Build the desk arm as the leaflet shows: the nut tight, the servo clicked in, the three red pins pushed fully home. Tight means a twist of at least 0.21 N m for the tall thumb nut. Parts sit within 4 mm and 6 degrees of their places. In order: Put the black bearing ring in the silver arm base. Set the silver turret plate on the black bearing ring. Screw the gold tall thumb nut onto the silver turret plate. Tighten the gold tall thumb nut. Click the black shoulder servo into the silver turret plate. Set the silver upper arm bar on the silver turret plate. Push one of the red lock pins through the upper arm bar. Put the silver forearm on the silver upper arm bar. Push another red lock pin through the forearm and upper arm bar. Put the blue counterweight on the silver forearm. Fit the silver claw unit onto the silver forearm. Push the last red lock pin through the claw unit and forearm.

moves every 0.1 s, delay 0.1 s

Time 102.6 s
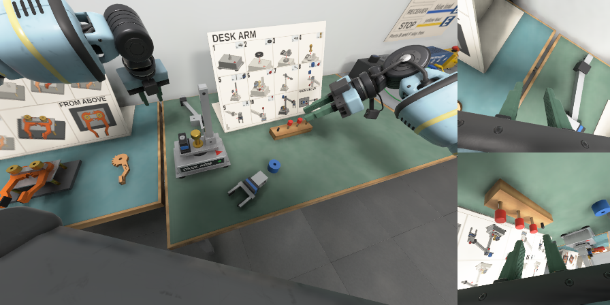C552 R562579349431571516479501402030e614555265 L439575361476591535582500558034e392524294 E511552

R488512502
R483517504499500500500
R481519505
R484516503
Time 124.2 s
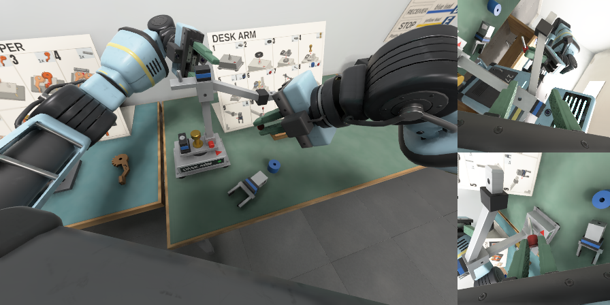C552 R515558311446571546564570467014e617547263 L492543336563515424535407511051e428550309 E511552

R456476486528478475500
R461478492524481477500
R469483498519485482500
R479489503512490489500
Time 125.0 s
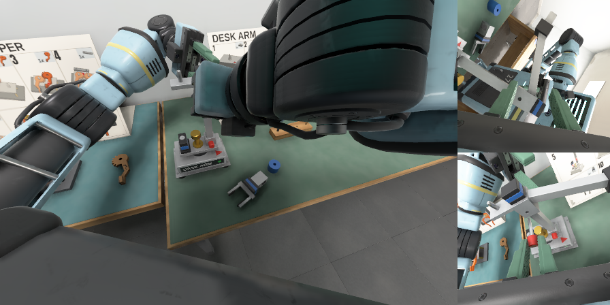C552 R492547307456566560589536526014e593526278 L492543336563515424535407511051e428550309 E511552

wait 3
R500500501
R499500502
R498500504
R498500505
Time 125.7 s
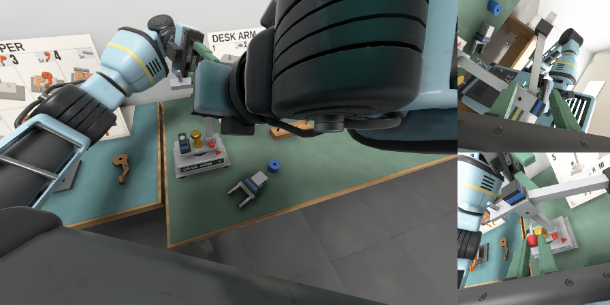C552 R492546308456566560590536526014e593526278 L492543336563515424535407511051e428550309 E511552

R499500505
R499500505
R498500505
R498500505
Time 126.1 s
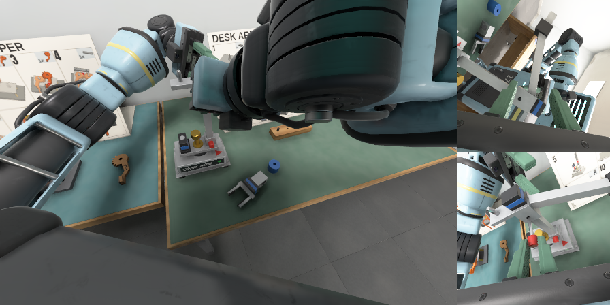C552 R491546310456566560590536526014e592527278 L492543336563515424535407511051e428550309 E511552

R498500506
R499500506
R499500506
R498500505
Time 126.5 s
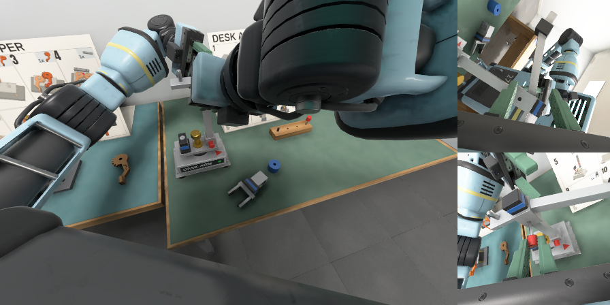C552 R491546313456566560589536526014e591527278 L492543336563515424535407511051e428550309 E511552

R498500505
R499500505
R499500506
R498500506
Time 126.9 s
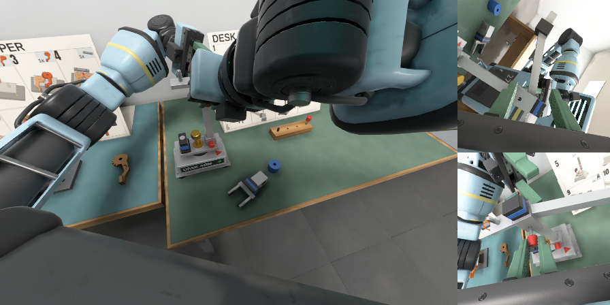C552 R490546315456566560590536526014e591527279 L492543336563515424535407511051e428550309 E511552

R498500505
R498500505
R499500505
R499500505
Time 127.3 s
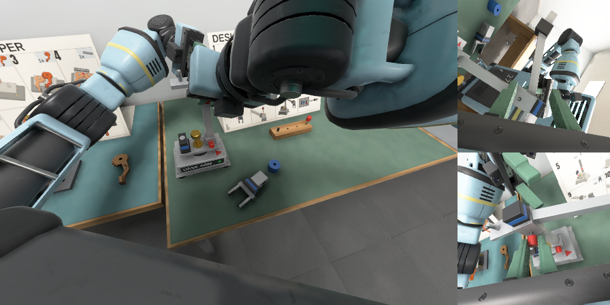C552 R489546317456566560590536526014e590528279 L492543336563515424535407511051e428550309 E511552

R498500506
R498500506
hold
R500500500
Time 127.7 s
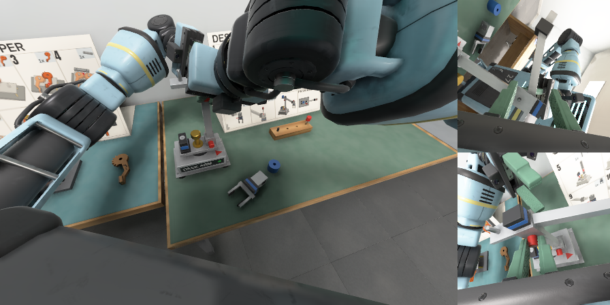C552 R489546319456566560589536526014e589528280 L492543336563515424535407511051e427550309 E511552

hold
hold
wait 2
R500500500500500500531
hold
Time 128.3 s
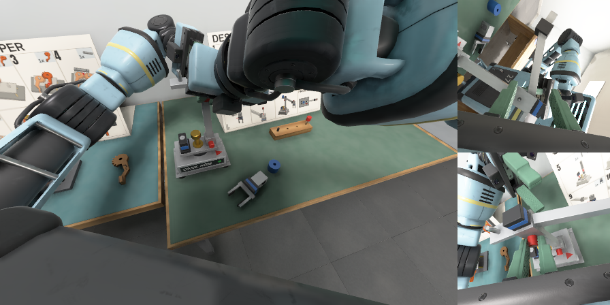C552 R489546319456566560590536526014e589528280 L492543336563515424535407511051e428550309 E511552

hold
hold
R500500500
hold
R502498498 L502495500501499500500
